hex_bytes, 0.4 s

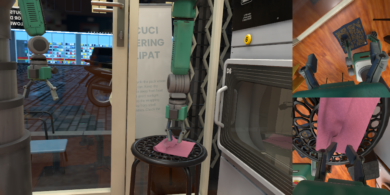R 123 304 872, 0 100 0, 92 0 -39, 25. L -429 181 951, 0 100 0, 98 0 -18, 116. Base. Camera 811, 1 16 99, 100 -4 0

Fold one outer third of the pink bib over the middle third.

7D1A0B8FB800800800C95800800800800800800000800800800
